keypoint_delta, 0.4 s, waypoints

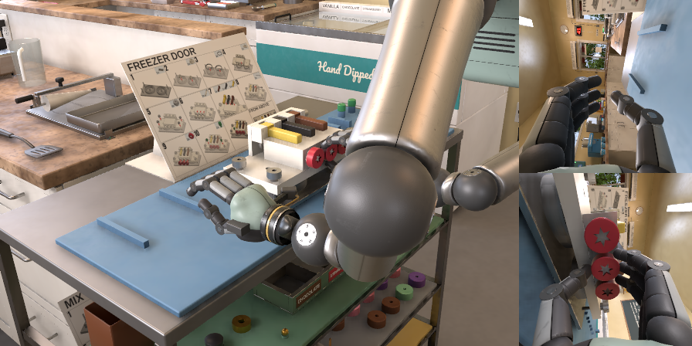R 140 470 1123, -74 -6 67, 5 -100 -4, 38, tips 0 -28 145, 23 20 146, 0 27 147, -23 21 146. L -108 433 862, -76 0 65, 0 100 0, 14, tips 0 17 145, 23 -15 147, 0 -15 147, -23 -15 147. Base. Camera 566, -2 42 91, 100 4 0

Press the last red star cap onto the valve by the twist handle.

R500500501499504500499496499t500499500i500501500m500502500r500500500 L500500500500500500500500500t500500500i500500500m500500500r500500500 B500500500
